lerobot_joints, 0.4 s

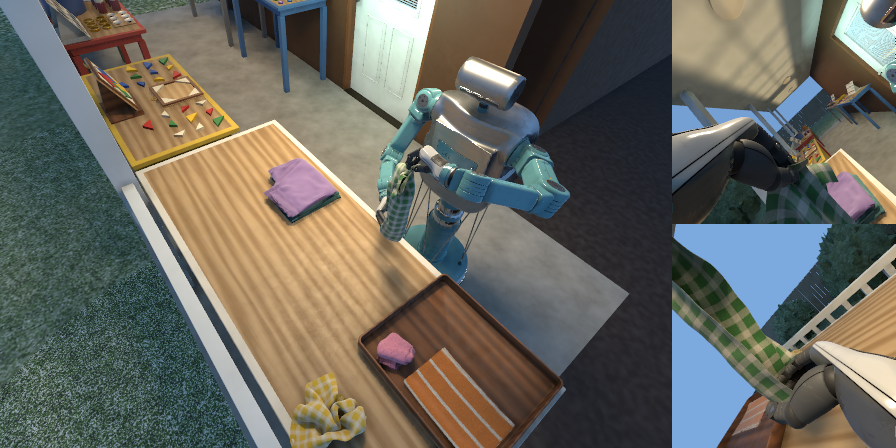R joints 26 13 -38 102 43 -18 70, 518 64 971, 10 100 0, 100 -10 0, 26, tips 15 27 124, 21 67 125, 4 67 125. L joints -62 144 92 66 165 -65 -62, 541 75 1278, 0 -64 -77, 0 77 -64, 0, tips 16 -37 125, 22 -48 125, 5 -46 125. Torso joints 280. Base. Camera 1247 549 1970, -42 -48 -77, -78 62 4
{"right_j1.pos": 25.6, "right_j2.pos": 13.3, "right_j3.pos": -37.7, "right_j4.pos": 102.0, "right_j5.pos": 43.1, "right_j6.pos": -17.8, "right_j7.pos": 69.6, "right_grip.pos": 27, "right_thumb_x.pos": 15.0, "right_thumb_y.pos": 26.6, "right_thumb_z.pos": 124.2, "right_index_x.pos": 20.9, "right_index_y.pos": 67.1, "right_index_z.pos": 125.3, "right_middle_x.pos": 4.1, "right_middle_y.pos": 67.3, "right_middle_z.pos": 125.4, "left_j1.pos": -61.7, "left_j2.pos": 143.9, "left_j3.pos": 91.8, "left_j4.pos": 66.1, "left_j5.pos": 165.0, "left_j6.pos": -65.3, "left_j7.pos": -62.2, "left_grip.pos": 0, "left_thumb_x.pos": 16.2, "left_thumb_y.pos": -37.4, "left_thumb_z.pos": 125.5, "left_index_x.pos": 22.1, "left_index_y.pos": -47.7, "left_index_z.pos": 124.8, "left_middle_x.pos": 4.5, "left_middle_y.pos": -45.9, "left_middle_z.pos": 124.7, "t1.pos": 279.6, "forward.pos": 0.0, "left.pos": 0.0, "turn_left.pos": 0.0}

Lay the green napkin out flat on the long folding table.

{"right_j1.pos": 25.8, "right_j2.pos": 13.5, "right_j3.pos": -38.3, "right_j4.pos": 101.1, "right_j5.pos": 43.4, "right_j6.pos": -17.0, "right_j7.pos": 69.1, "right_grip.pos": 27, "right_thumb_x.pos": 15.1, "right_thumb_y.pos": 26.3, "right_thumb_z.pos": 124.3, "right_index_x.pos": 20.9, "right_index_y.pos": 67.6, "right_index_z.pos": 125.6, "right_middle_x.pos": 4.1, "right_middle_y.pos": 67.2, "right_middle_z.pos": 125.7, "left_j1.pos": -61.7, "left_j2.pos": 143.9, "left_j3.pos": 91.8, "left_j4.pos": 66.1, "left_j5.pos": 165.0, "left_j6.pos": -65.3, "left_j7.pos": -62.3, "left_grip.pos": 0, "left_thumb_x.pos": 16.4, "left_thumb_y.pos": -53.5, "left_thumb_z.pos": 120.2, "left_index_x.pos": 20.3, "left_index_y.pos": -39.6, "left_index_z.pos": 121.1, "left_middle_x.pos": 4.8, "left_middle_y.pos": -42.6, "left_middle_z.pos": 123.0, "t1.pos": 279.6, "forward.pos": 0.0, "left.pos": 0.2, "turn_left.pos": 0.0}
